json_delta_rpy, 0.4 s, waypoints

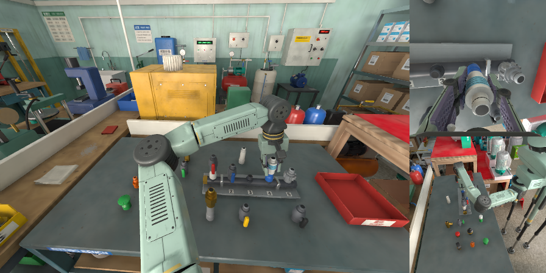R 664 -246 108, 0 -21 -98, -3 -98 21, 34. Base. Camera 245 4 515, 84 1 -54, 2 -100 0

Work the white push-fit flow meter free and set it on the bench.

{"arm": {"position": {"x": -1.7, "y": -12.4, "z": 1.1}, "rotation": {"roll": -4.2, "pitch": -0.1, "yaw": -0.4}, "grip": 0.17}, "base": {"forward": -0.4, "left": 0.4, "turn_left": 0.0}}
